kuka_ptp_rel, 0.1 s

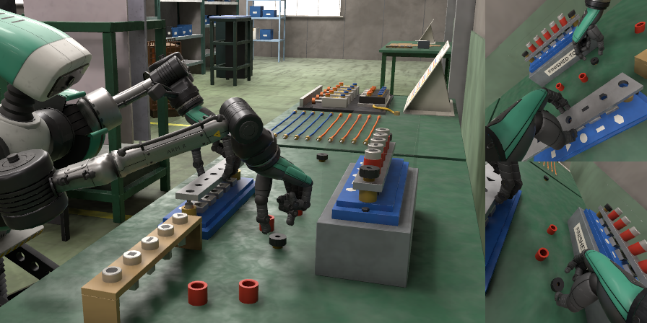R joints 117 26 -76 58 101 -74 -26, 713 -84 46, -1 0 -100, 53 85 -1, 27, tips 15 18 124, 15 76 125, 6 43 74, -10 41 66, -22 39 59. L joints 144 45 -96 117 83 -80 74, 540 76 78, 0 -5 -100, -100 2 0, 38, tips 16 -20 124, 23 -74 126, 7 -74 126, -10 -43 56, -22 -41 51. Torso joints 79. Base. Camera 913 -1015 410, -26 93 -26, 96 28 0

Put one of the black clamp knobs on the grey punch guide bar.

R: GRIP(27.1)
L: PTP_REL {A1 -0.27, A2 0.17, A3 -0.15, A4 0.29, A5 -0.37, A6 0.19, A7 0.18}
L: GRIP(23.3)
